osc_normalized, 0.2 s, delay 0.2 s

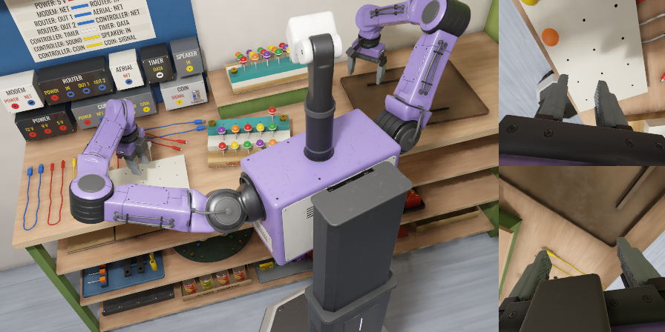R 441 -439 171, 0 1 -100, -90 -44 0, 94. L 491 358 133, 0 -1 -100, 68 -73 0, 38. Base. Camera -591 426 1159, 64 -25 -73, -46 -89 -9

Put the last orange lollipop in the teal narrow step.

[0.000, 0.000, 0.000, 0.000, 0.000, 0.000, -1.00, -0.003, 0.053, -0.019, 0.000, 0.000, 0.000, 0.18, 0.000, 0.000, 0.000]
